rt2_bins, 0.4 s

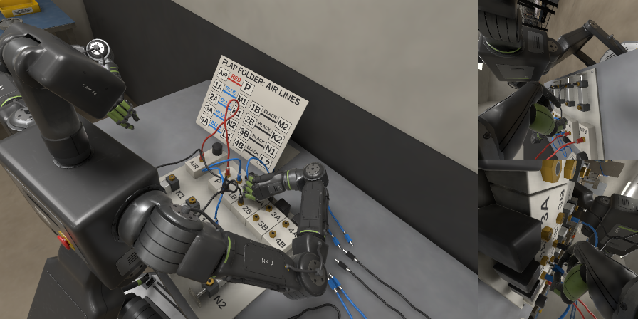R 422 -131 77, 20 87 -45, -98 17 -9, 2, tips 18 34 106, 18 57 108, 7 45 62, -10 43 55, -22 42 50. L 292 237 211, 31 -53 -79, 86 50 0, 13, tips 15 -27 124, 15 -67 125, 6 -44 74, -10 -41 66, -21 -39 60. Base. Camera -120 -462 826, 58 40 -71, 61 -79 6

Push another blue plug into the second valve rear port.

0 128 126 124 128 128 128 255 128 128 128 128 128 128 128 128 128 128 128 128 128 128 128 128 128 128 128 128 128 221 128 128 128 128 128 128 128 128 128 128 128 128 128 128 128 128 128 128
